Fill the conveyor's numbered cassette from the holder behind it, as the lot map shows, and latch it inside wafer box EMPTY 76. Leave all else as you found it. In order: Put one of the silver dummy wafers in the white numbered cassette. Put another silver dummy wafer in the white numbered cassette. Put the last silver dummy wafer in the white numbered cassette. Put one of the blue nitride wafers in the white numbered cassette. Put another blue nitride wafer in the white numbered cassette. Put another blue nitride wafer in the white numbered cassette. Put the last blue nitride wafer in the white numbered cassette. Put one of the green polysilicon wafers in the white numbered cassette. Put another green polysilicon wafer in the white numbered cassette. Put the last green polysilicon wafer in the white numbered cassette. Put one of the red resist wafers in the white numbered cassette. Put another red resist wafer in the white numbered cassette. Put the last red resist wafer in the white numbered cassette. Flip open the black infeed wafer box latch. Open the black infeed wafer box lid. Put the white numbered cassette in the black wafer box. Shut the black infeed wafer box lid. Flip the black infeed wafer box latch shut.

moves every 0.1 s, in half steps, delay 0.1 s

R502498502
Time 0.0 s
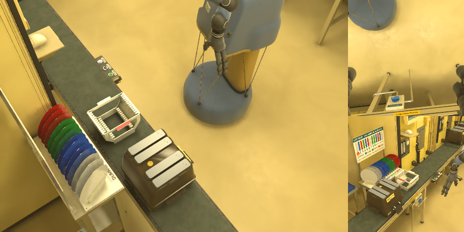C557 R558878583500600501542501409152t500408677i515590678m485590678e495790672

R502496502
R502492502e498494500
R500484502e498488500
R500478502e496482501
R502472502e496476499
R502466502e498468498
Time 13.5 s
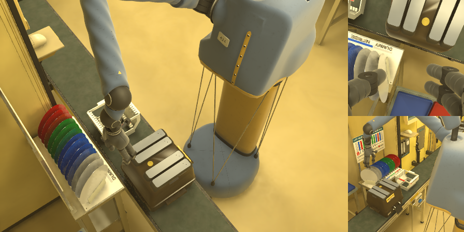C557 R447847429501600500578499437059t500459677i515540678m485540678e430717529

R456522489498494500500t500513500i500488500m500488500
R455524487498494500500t500513500i500488500m500488500e485536492
R455526487498494500500t500513500i500488500m500488500e479548493
R453526487498494500500t500502500i500499500m500499500e481546493
R454526489498496500500t500507497i500494498m500494498
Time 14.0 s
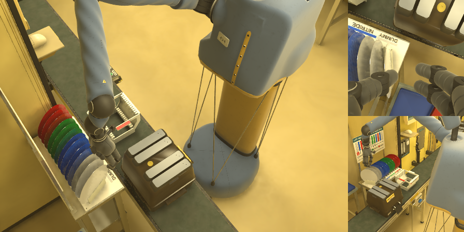C557 R434854425503600499581497441022t500478677i515522678m485522678e426725529

R453522487498496500500t500504500i500496500m500496500
R456524489498494498500e486544490
R458526489498494498500t500501501i500497501m500497501e482556491
R458534491498496500500t500507497i500494498m500494498e486554488
R470550493t500500499i500498500m500498500e491550483
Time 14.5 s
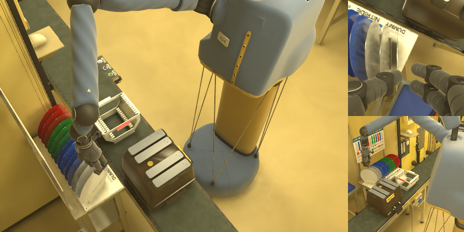C557 R421862422505600498584495446011t500483677i515517678m485517678e422735527

R487562496498498500500t500499500e493548481
R498552498t500497502
R502536500
R502524502
R504520501500500502500
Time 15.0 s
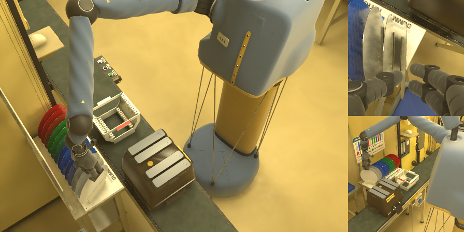C557 R416875421505600497585494447009t500484677i515515678m485515678e421744525

hold
R502500500
hold
hold
Rt500505500i500495500m500495500
Rt500506500
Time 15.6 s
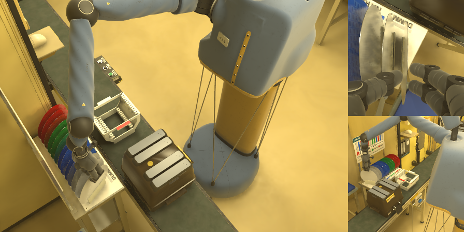C557 R416878421504600497585495447009t500484677i515515678m485515678e420746524

R504498499t500506500i500494500m500494500
Rt500501500i500499500m500499500
Rt500505497i500496498m500496498
Rt500512494i500491496m500491496
R504494501t500517491i500487494m500487494
R504480501t500516492
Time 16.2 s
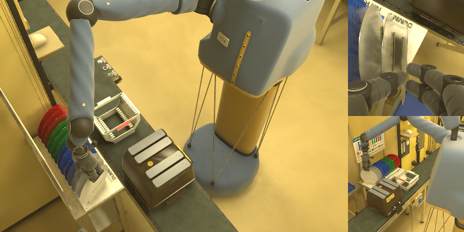C557 R416878421504600497585495447000t500490676i515509678m485509678e420746524

R502464502498500498500
R502456502
R502460502500500498500
R506474499t500515493
hold
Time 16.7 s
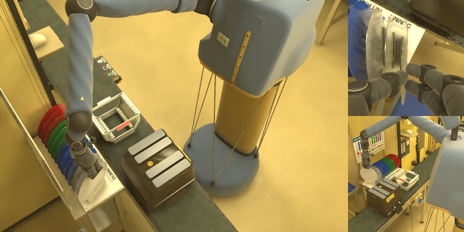C557 R416871421505600496585493447000t500491676i515509677m485509677e420742527

hold
hold
R504476501500500498500
R509452505497500496500e502480510
R523428515497504496500e500462526
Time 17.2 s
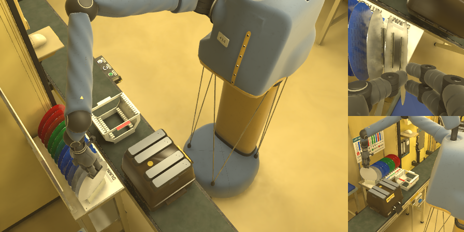C557 R416868421506600496585493447000t500491676i515509677m485509677e420741527

R543414527498508498500
R564406542500510498500
R580410556502514498500
R581418572502516498500e491458568
R571426588502516500500e489460581
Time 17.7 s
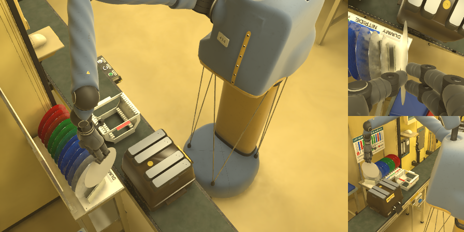C557 R429847429507600494580490441000t500491676i515509677m485509677e419729541

R548442608502514498500e481474598
R524460624502514498500e474488616
R501478633502512498500e473500624
R490490635502510498500e476510627
R484494636504510497500e479518633
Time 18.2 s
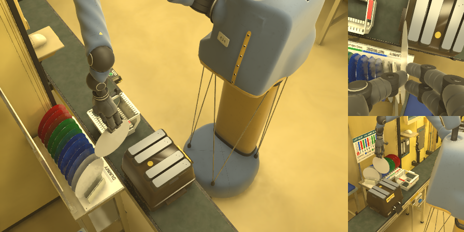C557 R438834459506599492572490431000t500491676i515509677m485509677e414721570

R483494634504510497500e485522634
R483494634504508499500e492524637
R481494635502508500500e498532640
R481494635502510500500e505540641
R482498637504510499500e509548640
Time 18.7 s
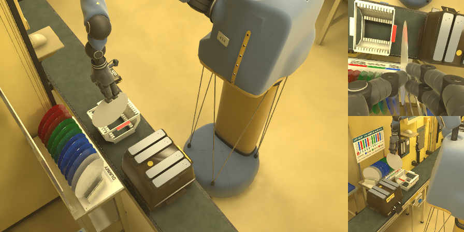C557 R433833495506599491566489425000t500491676i515509677m485509677e411727608

R484506628504508499500e513554630
R486520612504508499500e513562615
R491548581504506499500e508558576
R494574548e500550540
R499592520502502502500e492546515
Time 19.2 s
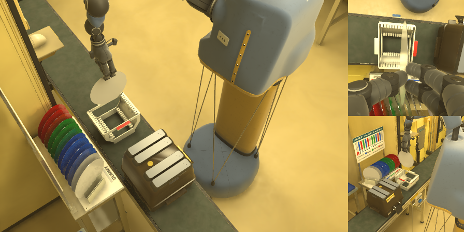C557 R428837525506599491560489420000t500491676i515509677m485509677e414741639

R501596506e488546504
R502596502e488544498
R502590502500500500500e489538494
R505572503e491532497
R504550501e494526501
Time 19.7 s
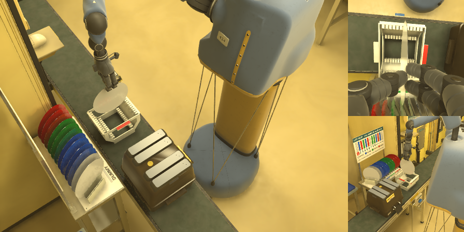C557 R428863528506600493559490420000t500491676i515509677m485509677e411750638

R504526501e498514502
Re501508506
hold
hold
hold
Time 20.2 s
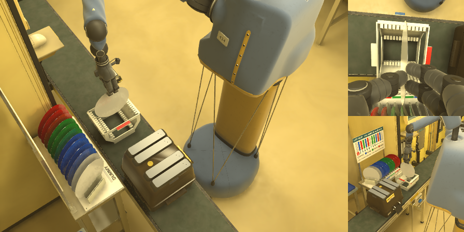C557 R428871528506600492559490420000t500491676i515509677m485509677e410753637

R502504498
R501512496e496522501
R503518493500502502500e493532497
R503522493e493530495
R503524495e495520495
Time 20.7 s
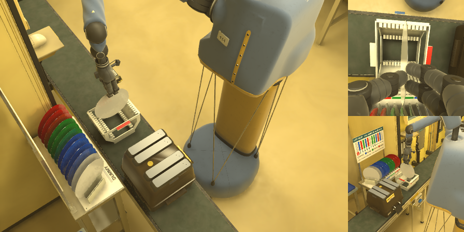C557 R428874527506600492559490420000t500491676i515509677m485509677e409756636

R501522496500500500500
R504522499
R504524499
R504524501
R502520500e499520504
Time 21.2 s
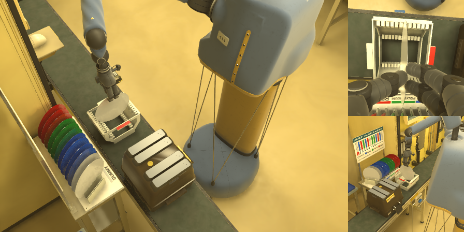C557 R428881527506600493558491419000t500491676i515509677m485509677e408759633

R504510499e500518500
R504502501e501510506
Re501506508
hold
hold
